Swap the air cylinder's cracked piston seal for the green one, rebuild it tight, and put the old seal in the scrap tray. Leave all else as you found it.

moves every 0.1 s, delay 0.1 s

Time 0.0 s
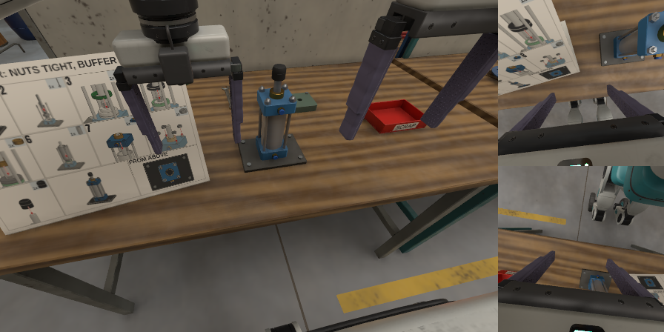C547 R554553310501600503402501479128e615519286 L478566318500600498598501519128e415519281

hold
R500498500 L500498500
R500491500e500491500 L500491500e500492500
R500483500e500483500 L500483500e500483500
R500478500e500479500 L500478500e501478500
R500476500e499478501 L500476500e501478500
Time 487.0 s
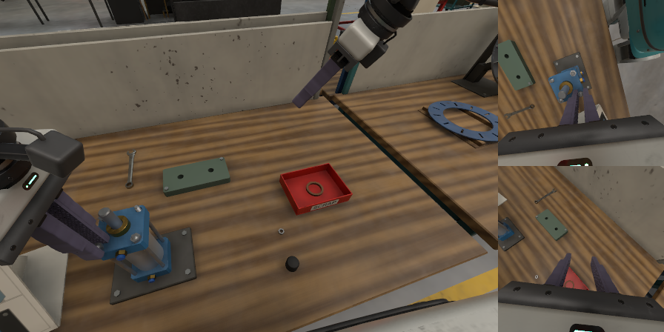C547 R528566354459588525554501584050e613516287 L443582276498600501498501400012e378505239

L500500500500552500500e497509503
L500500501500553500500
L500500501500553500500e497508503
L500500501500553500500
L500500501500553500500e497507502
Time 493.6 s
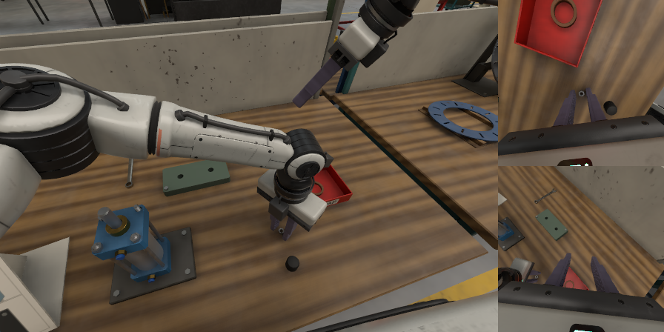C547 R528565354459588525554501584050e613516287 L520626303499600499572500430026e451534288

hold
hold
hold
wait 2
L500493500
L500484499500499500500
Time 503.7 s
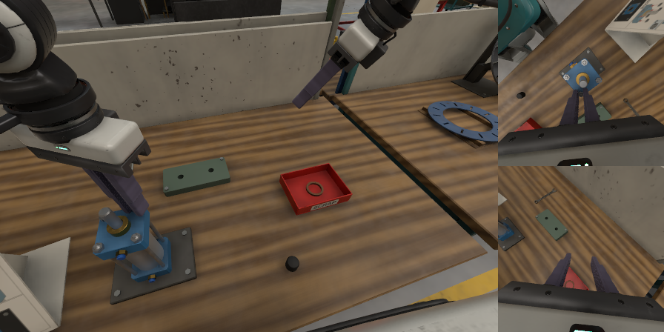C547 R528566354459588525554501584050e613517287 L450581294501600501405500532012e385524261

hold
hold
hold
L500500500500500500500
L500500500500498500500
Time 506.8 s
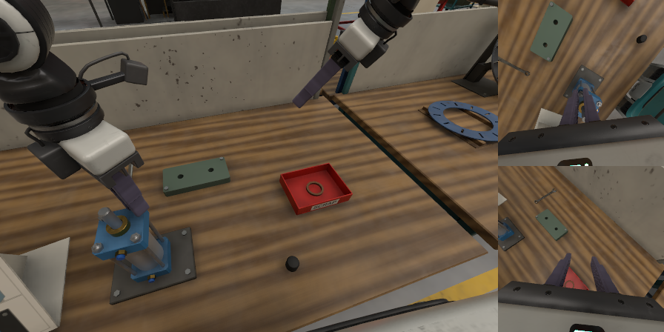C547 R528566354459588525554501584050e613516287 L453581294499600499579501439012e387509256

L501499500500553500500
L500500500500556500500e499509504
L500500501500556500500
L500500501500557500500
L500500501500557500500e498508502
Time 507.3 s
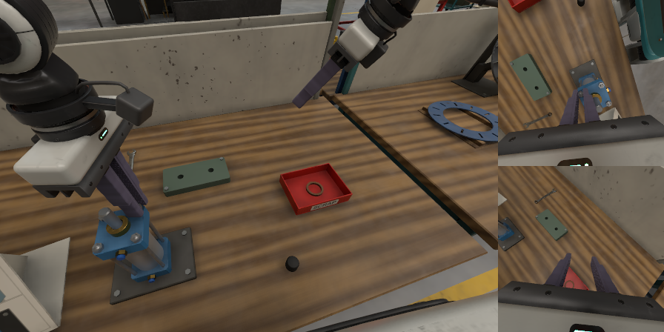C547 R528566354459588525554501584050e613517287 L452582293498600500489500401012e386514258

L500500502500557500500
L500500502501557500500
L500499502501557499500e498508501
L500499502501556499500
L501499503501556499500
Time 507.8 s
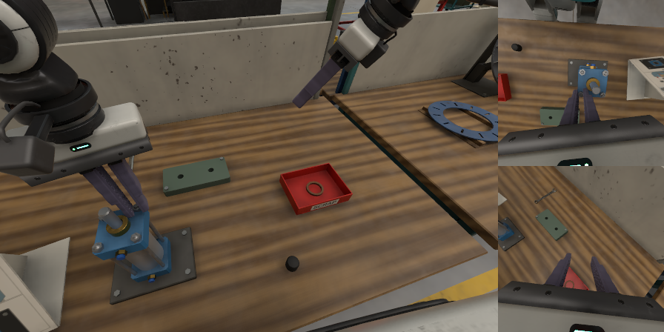C547 R528566354459588525554501584050e613517287 L451581293500600501407500464012e385519260

L501499503501555500500e500505502
L501499503501547500500
L502499503501536499514
L502499503500520499509
L502499502501507499500
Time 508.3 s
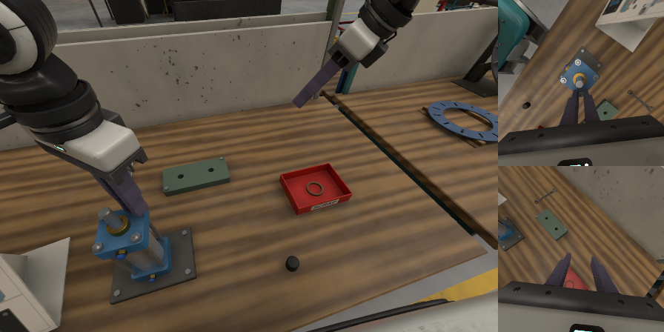C547 R528565354459588525554501584050e613517287 L450581294501600501411500546012e385523261

L502499502501501499500
hold
hold
L500500500500497500500
L500498500500485500500
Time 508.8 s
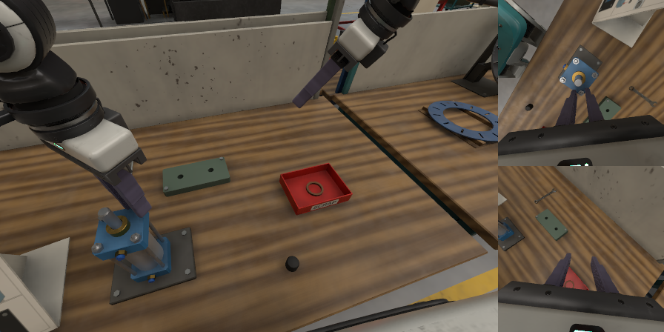C547 R528566354459588525554501584050e613517287 L451581294501600501412501548021e385523261

L500495500500471500500
L500493500500458500500e501488497
L500494500500448500500e502485496
L500496500500444500500e502489497
L500499500500443500500e501491497
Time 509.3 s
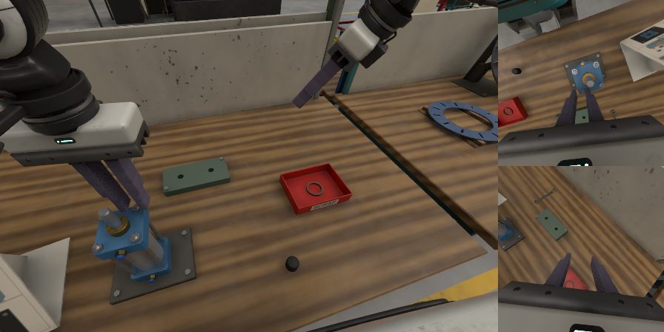C547 R528566354459588525554501584050e613516287 L451579293500600502402501478021e385519260

L500500501500443500500
L500500500500443500500
L500500500500443500500e502490497
L499500500500443500500
L500500500500443500500e502489496
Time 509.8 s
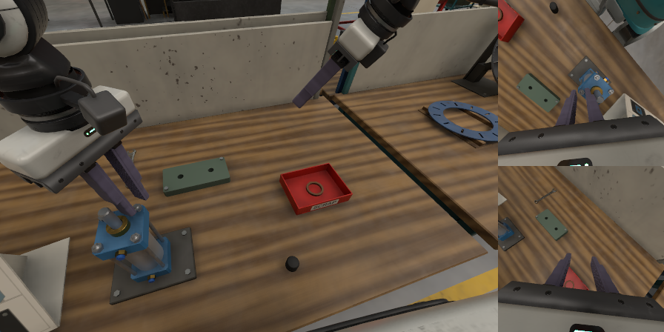C547 R528566354459588525554501584050e613517287 L452579293498600501475501403021e386514258

L500500500500444500500
L500502500500444500500e503490497
L500505500500445500500
L500506499500453500500e501493497
L500506499500464500479e501494497
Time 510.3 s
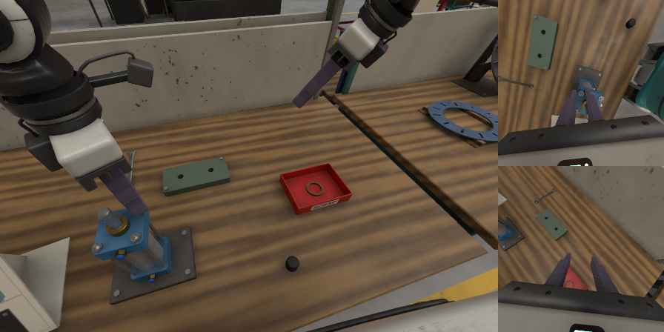C547 R528566354459588525554501584050e613517287 L453580294498600500572501431021e387509256

L500504500500480499500e501497499
L500501500500493500500
L500500500500499500500
hold
hold
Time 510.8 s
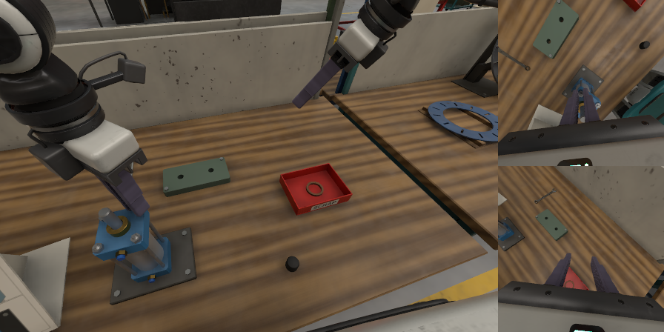C547 R528566354459588525554501584050e613517287 L453581294498600499587501452012e388507256

L500500499500503500500
L501500499500515500500
L501500500499529500500
L501500500499542500500
L501500500500552500500e498509503
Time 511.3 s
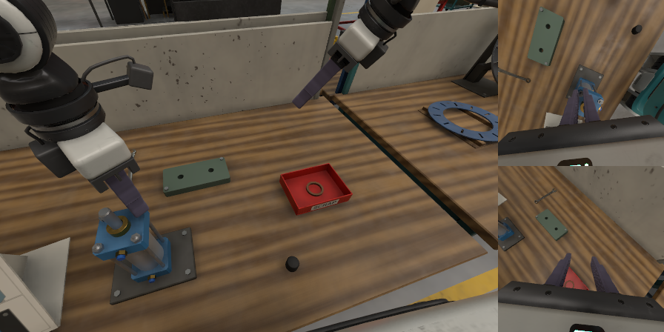C547 R528566354459588525554501584050e613517287 L453581293498600499568501427012e387509257

L500500500500556499500
L500500501500557499500e497510502
L500500501500557500500
L500500501500557500500e498509503
L500500502500557500500
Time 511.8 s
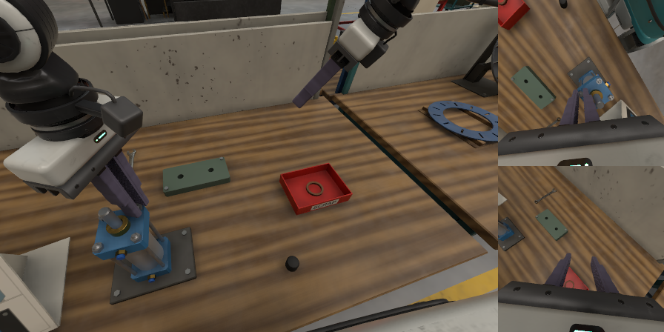C547 R528566354459588525554501584050e613517287 L452581293498600501468500405012e386514259

L500500502501557500500e498509502
L500500502501556499500
L500500502500556499500e499508502
L500500502500557500500
L501500502501555500500
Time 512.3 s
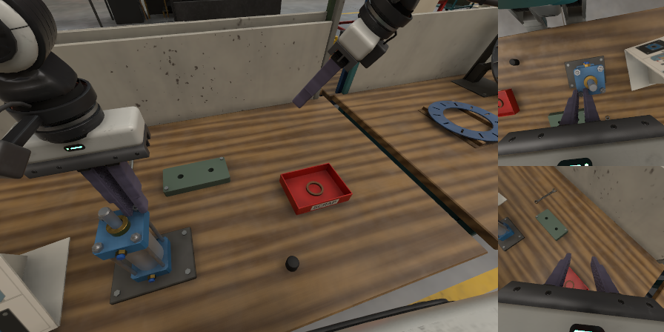C547 R528565354459588525554501584050e613517287 L451581293500600501401500484012e385519260

L501500502501547499500e499506501
L502500502501536499514
L502500502501520499509
L502500502500507499500
hold
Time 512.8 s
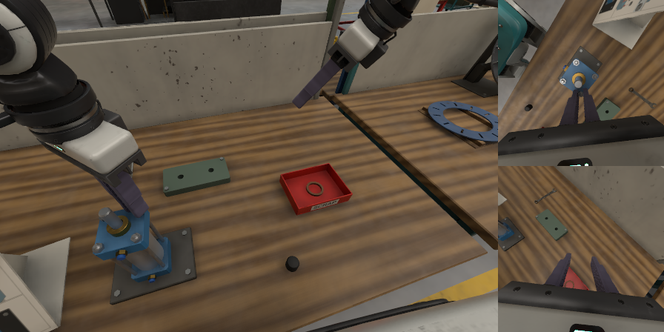C547 R528566354459588525554501584050e613517287 L451582294501600501413501549018e385523261

L501500501501497500500
L500497500501485500500
L499494500500471500500
L499493500500457500500e501488496
L500494500500448500500e502486496
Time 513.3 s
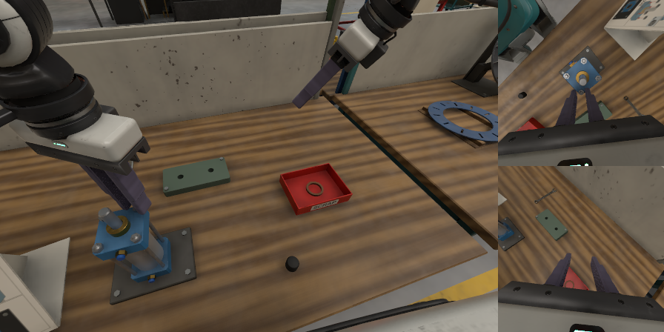C547 R528566354459588525554501584050e613517287 L451580294501600502402501519021e385522261

L500496500500444500500e502489497
L500499500500443500500e502489497
L500500500500443500500
L500500500500443500500
L500500500500443500500e502490497
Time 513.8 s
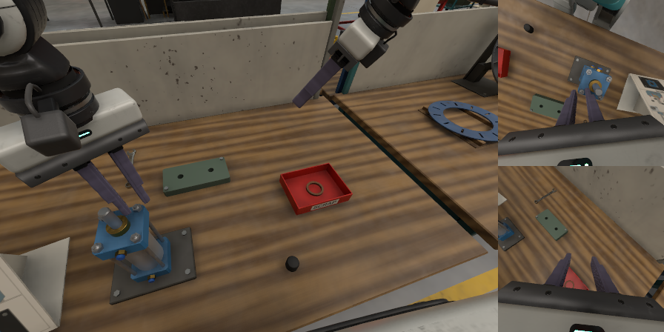C547 R528565354459588525554501584050e613516287 L451578293499600502436501423021e386515259

L500500500500443500500
L500499500500443500500e502489496
L500500499500444500500
L500503500500444500500e502490496
L500506500500445500500
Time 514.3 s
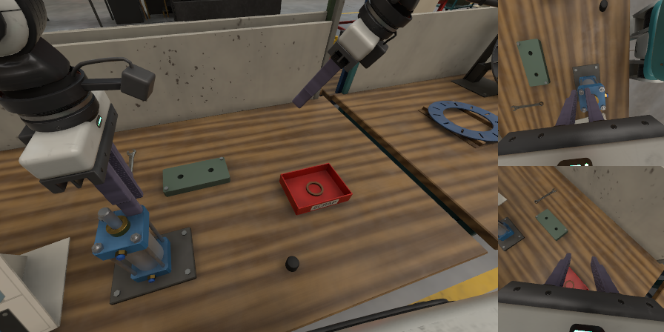C547 R528566354459588525554501584050e613516287 L453579293498600500539501408021e387510257

L500506500500453500500
L500506500500464500479e501495498
L500504500500480500500e501495498
L500501500500493500500
hold
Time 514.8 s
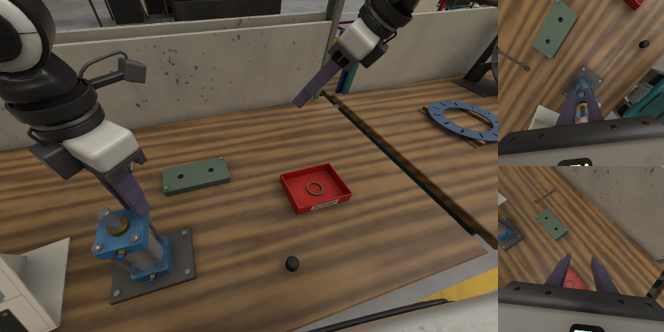C547 R528566354459588525554501584050e613517287 L453581294498600499587501451021e388506256

hold
hold
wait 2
L501500500500515500500
L501500500500531499500
L501500500500543499500e497508502
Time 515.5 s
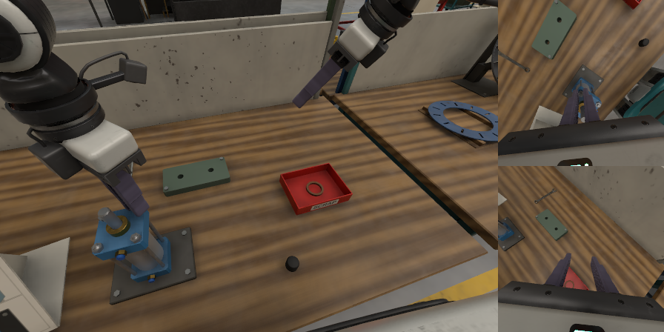C547 R528566354459588525554501584050e613516287 L453581294498600499583501444012e388507256

L500500500500552500500
L500500500500556500500
L500500500500557500500e498510503
L500500501500557500500
L500500501500557500500e498509503
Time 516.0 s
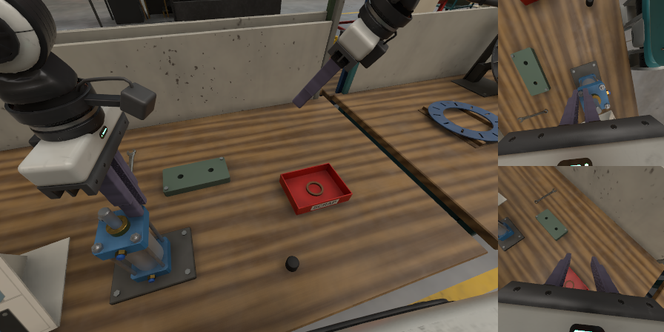C547 R528566354459588525554501584050e613517287 L452581293498600500500500400012e386512258

L500500501500557500500
L500500502500557500500e498509503
L500500502500556499500
L501500502500556499500e499507502
L501500502501557500500
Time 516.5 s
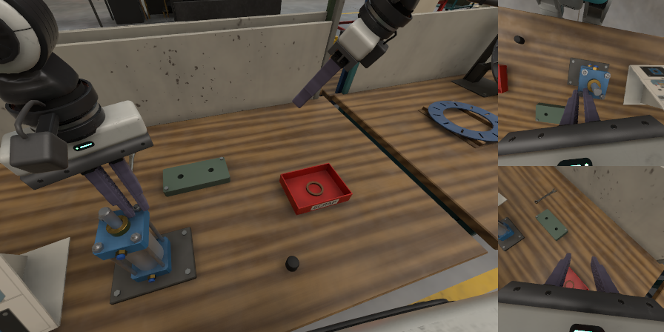C547 R528566354459588525554501584050e613517287 L451581293499600501411500454012e385518260

L501500502501555499500
L501500502500547499500e498507501
L502500502501536499514
L502500502501520499509
L502500502500507499500
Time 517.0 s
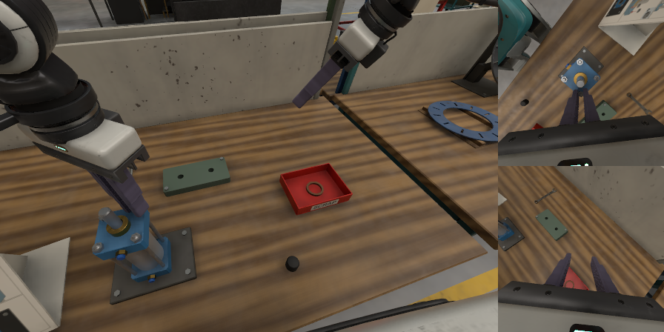C547 R528566354459588525554501584050e613517287 L450582294501600501410500543012e385522261

L501500501500501500500
hold
hold
L500500500500497500500
L500497500500485500500
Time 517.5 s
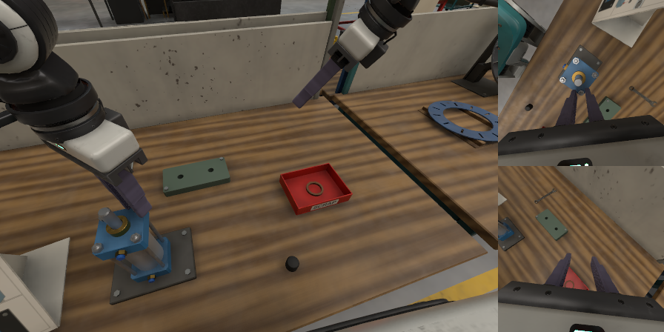C547 R528566354459588525554501584050e613517287 L451581294501600501413500549021e385522261

L500494500500471500500
L500493500500458500500e501489497
L500494500500448500500e502486496
L500497500500444500500e502487496
L500499501500443500500
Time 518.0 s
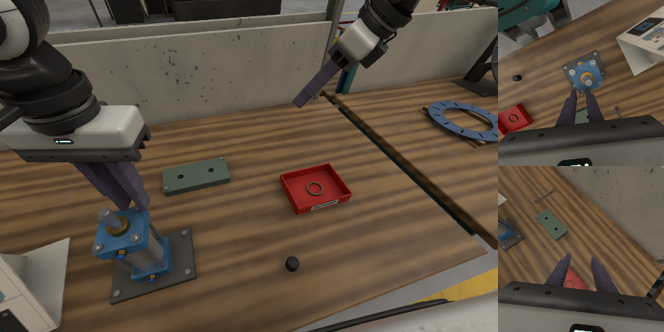C547 R528566354459588525554501584050e613517287 L451579294500600502401500489021e385518260

L500500500500443500500
L500500500500443500500e501490496
L500500500500443500500
L500499500500443500500
L500500500500443500500e502489496
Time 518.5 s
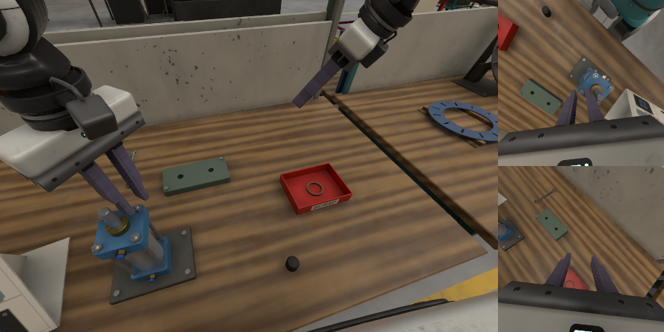C547 R528566354459588525554501584050e613516287 L452578293499600501465501407021e386513258

L500500500500443500500
L500502499500444500500e503489496
L500506500500445500500
L500507500500453500500
L500507500500464500479e502494498
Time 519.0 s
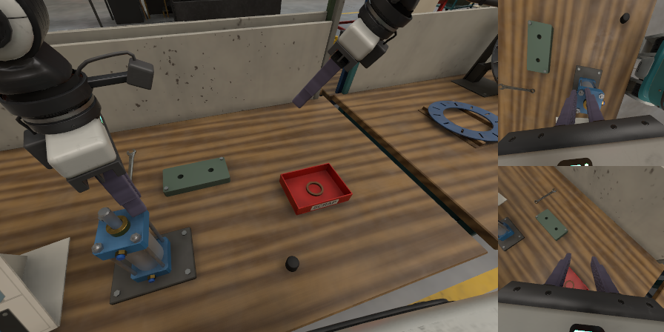C547 R528566354459588525554501584050e613517287 L453580294498600500566501425021e388507256

L500504500500480500500
hold
hold
hold
hold
L500500500500502500500
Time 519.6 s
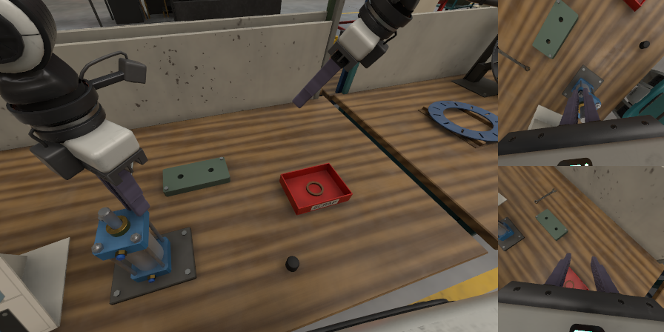C547 R528566354459588525554501584050e613516287 L453582294498600499587501451012e388506255

L500500500500514500500
L500500500500529500500
L500500500500543500500e497508502
L500500500500552500500
L499501500500556500500e497510503
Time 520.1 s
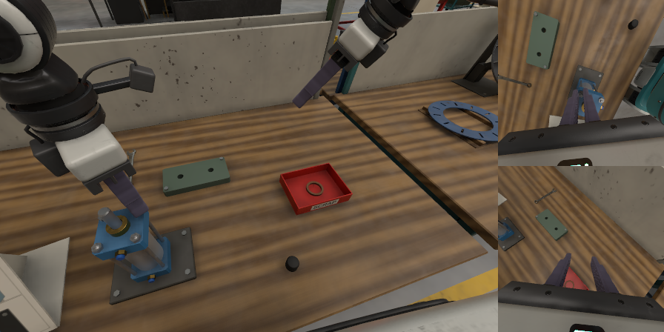C547 R528566354459588525554501584050e613516287 L453581293498600500560501420012e387508256

L499501501500557500500
L499501501500557500500
L499501502500556500500e498509503
L499501502500556500500
L499501503501557500500
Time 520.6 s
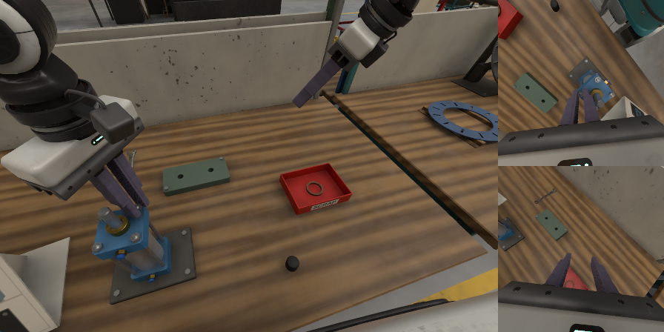C547 R528565354459588525554501584050e613517287 L452582293499600501458500409012e386514258

L500501503501557500500e499508503
L500500503501557500500
L500500504501557500500
L501500504501555499500e499508502
L501500504501547499500e500504501
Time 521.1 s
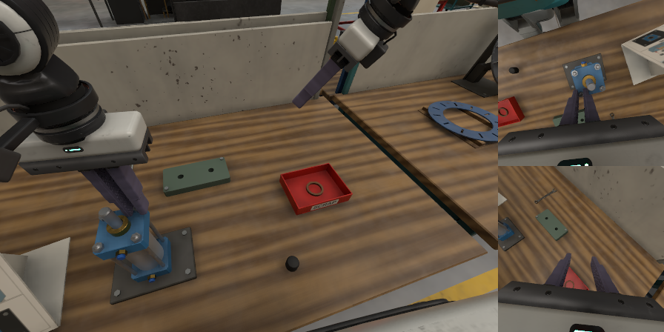C547 R528566354459588525554501584050e613517287 L451582293500600501400500496012e385520260

L502500504501536499515e500504501
L502500504501520499509
hold
hold
hold
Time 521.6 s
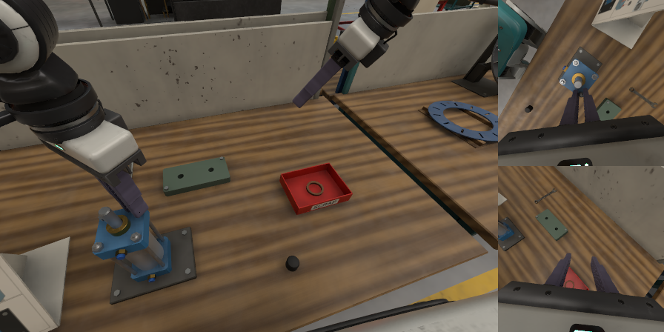C547 R528565354459588525554501584050e613516287 L450582294501600500413501549012e385521261

hold
L500500499500497500500
L500497499500485500500
L500494500500471500500
L500493500500458500500e501489497
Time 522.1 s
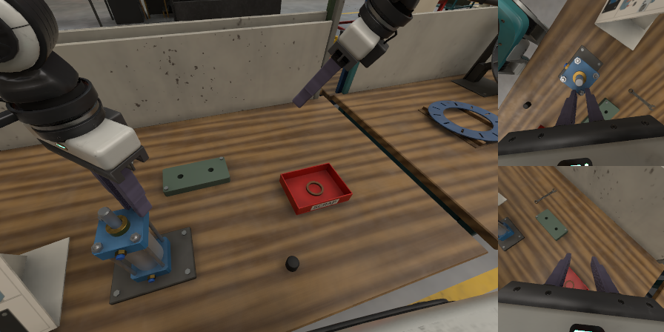C547 R528565354459588525554501584050e613516287 L451581294501600501408501540021e385521260

L500493500500448500500e501487496
L500495500500444500500e501488496
L500499499500443500500e501490496
L500500500500443500500
L500499500500443500500e502491497
